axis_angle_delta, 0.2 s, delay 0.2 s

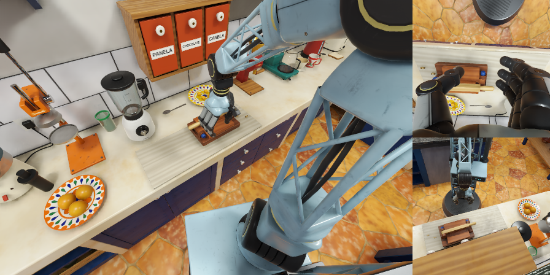R 508 34 244, 1 -1 -100, -39 92 -1, 74, tips 0 -50 176, 30 48 178, 0 48 178, -30 48 178. Camera 14 189 795, 61 -12 -78, -20 -98 0

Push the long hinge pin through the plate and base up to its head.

done
